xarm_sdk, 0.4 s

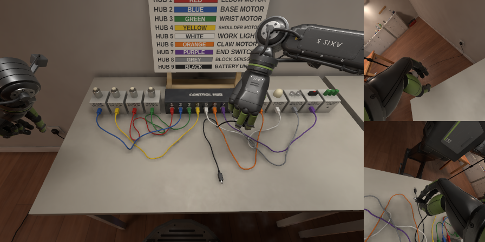R 389 -176 167, -2 -2 -100, -88 47 1, 5, tips 14 35 124, 25 56 125, 3 54 125, -10 43 56, -22 41 51. L 384 427 144, 4 0 -100, 0 -100 0, 23, tips 15 -28 124, 24 -66 125, 6 -66 125, -10 -40 66, -21 -39 60. Base. Head 0 52. Camera 98 1 548, 62 0 -79, 0 -100 0
right.set_servo_cartesian([389.0, -176.1, 167.1, 179.3, -1.6, -117.8])
right.set_gripper_position(47)
right.move_thumb(13.8, 34.7, 123.9)
right.move_index(25.2, 55.5, 125.1)
right.move_middle(3.5, 54.4, 124.8)
right.move_ring(-10.5, 42.6, 56.0)
right.move_little(-21.9, 41.5, 51.0)
left.set_servo_cartesian([384.0, 426.9, 144.3, -180.0, -2.1, -0.2])
left.set_gripper_position(204)
left.move_thumb(15.3, -27.8, 124.1)
left.move_index(23.9, -65.7, 125.1)
left.move_middle(6.2, -65.8, 125.1)
left.move_ring(-9.9, -40.1, 66.2)
left.move_little(-21.5, -39.3, 59.8)
base.move(0.0, 0.0, 0.0)
head.move(0.0, 51.9)

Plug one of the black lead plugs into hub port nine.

right.set_servo_cartesian([401.7, -174.7, 209.2, 179.3, -2.1, -97.1])
right.set_gripper_position(0)
right.move_thumb(18.1, 63.1, 111.6)
right.move_index(21.1, 41.5, 119.1)
right.move_middle(4.8, 41.6, 117.8)
right.move_ring(-10.7, 42.8, 55.6)
right.move_little(-21.2, 40.6, 51.9)
left.set_servo_cartesian([383.9, 427.1, 144.2, -180.0, -2.1, -0.2])
left.set_gripper_position(205)
left.move_thumb(15.2, -27.9, 124.0)
left.move_index(23.9, -65.6, 125.1)
left.move_middle(6.3, -65.8, 125.1)
left.move_ring(-10.0, -40.1, 65.8)
left.move_little(-21.3, -39.5, 60.0)
base.move(0.1, -0.1, 0.0)
